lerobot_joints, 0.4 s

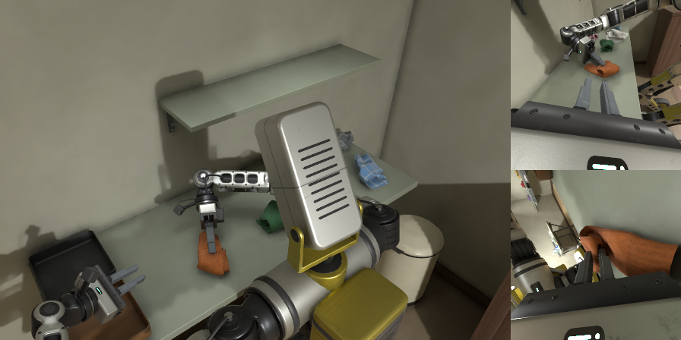R joints 76 10 -77 63 -50 99 -3, 384 45 35, -73 42 -54, 47 -27 -84, 13. L joints 79 98 -82 112 164 -64 70, 353 275 141, 20 -94 -28, -91 -8 -40, 17. Torso joints 223. Base. Camera -303 468 917, 61 -52 -60, -65 -76 0
{"right_j1.pos": 76.1, "right_j2.pos": 9.7, "right_j3.pos": -77.1, "right_j4.pos": 62.5, "right_j5.pos": -49.6, "right_j6.pos": 99.3, "right_j7.pos": -2.6, "right_grip.pos": 12, "left_j1.pos": 79.0, "left_j2.pos": 98.5, "left_j3.pos": -81.8, "left_j4.pos": 112.1, "left_j5.pos": 164.2, "left_j6.pos": -64.3, "left_j7.pos": 69.6, "left_grip.pos": 16, "t1.pos": 223.1, "forward.pos": 0.0, "left.pos": 0.0, "turn_left.pos": 0.0}

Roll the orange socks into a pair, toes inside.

{"right_j1.pos": 76.6, "right_j2.pos": 10.0, "right_j3.pos": -77.0, "right_j4.pos": 63.9, "right_j5.pos": -49.5, "right_j6.pos": 98.9, "right_j7.pos": -1.5, "right_grip.pos": 25, "left_j1.pos": 79.0, "left_j2.pos": 98.5, "left_j3.pos": -81.8, "left_j4.pos": 112.1, "left_j5.pos": 164.2, "left_j6.pos": -64.3, "left_j7.pos": 69.6, "left_grip.pos": 16, "t1.pos": 223.1, "forward.pos": 0.0, "left.pos": 0.0, "turn_left.pos": 0.0}
